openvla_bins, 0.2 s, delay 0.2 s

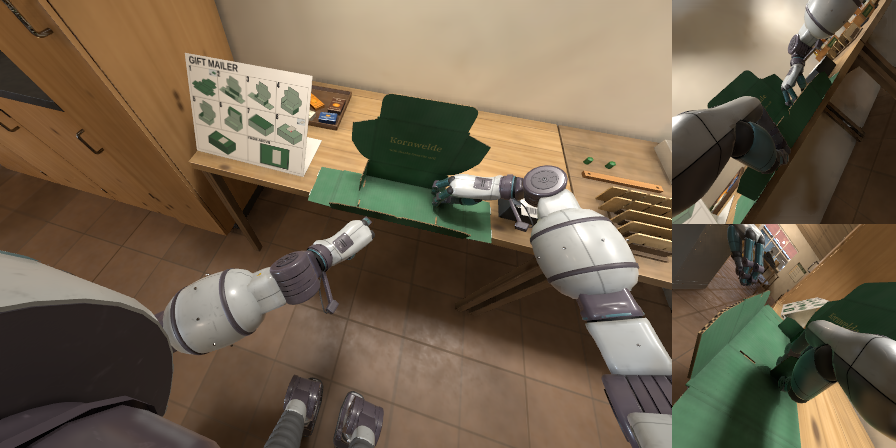R 329 -77 782, -27 16 95, -90 -39 -19, 0, tips 18 50 150, 35 67 155, 5 68 154. L 68 33 693, 24 -7 97, -72 66 22, 0, tips 17 -54 151, 25 -64 154, 6 -62 153. Base. Head 18 59. Camera 1436, 0 -51 -86

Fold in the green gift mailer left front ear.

128 128 128 128 128 128 1 128 128 128 128 128 128 128 128 128 112 128 133 115 129 111 47 127 156 135 128 100 134 128 109 131 128 128 128 128 128
